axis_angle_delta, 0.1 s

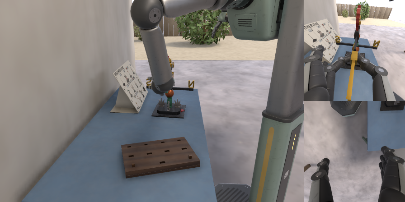R 459 -371 453, 0 0 -100, 76 65 0, 126, tips 0 -75 145, 23 74 147, 0 74 147, -23 74 147. L 390 257 262, 65 -72 -25, -75 -66 -2, 9, tips 0 14 144, 23 -81 144, 0 -13 146, -23 -78 145. Base. Camera -438 1051 609, 71 -60 -36, -65 -76 -2

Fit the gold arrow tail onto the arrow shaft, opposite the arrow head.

right position: 0.0 0.0 0.0; middle: 0.0 0.0 0.0; ring: 0.0 0.0 0.0
left position: 0.3 -0.2 0.0; rotation: 0.70 0.71 -0.04 0.9; gripper: 0.0; thumb: 0.0 -1.7 -0.9; index: 0.0 0.0 0.0; middle: 0.0 2.8 -1.4; ring: 0.0 0.0 0.0
base: 0.0 0.0 0.0
